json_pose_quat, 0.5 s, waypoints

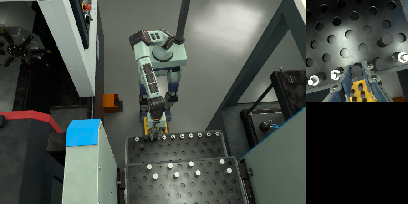R 644 -139 325, 26 -2 -97, -5 -100 0, 24. Base. Camera 1144 -276 1723, -46 10 -88, 13 99 4
{"arm": {"position": [0.644, -0.139, 0.325], "rotation": [0.005, 0.991, -0.026, 0.130], "gripper": 0.024}, "base": [0.000, 0.000, 0.000]}

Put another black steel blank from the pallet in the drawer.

{"arm": {"position": [0.644, -0.139, 0.319], "rotation": [0.001, 0.991, -0.025, 0.133], "gripper": 0.014}}
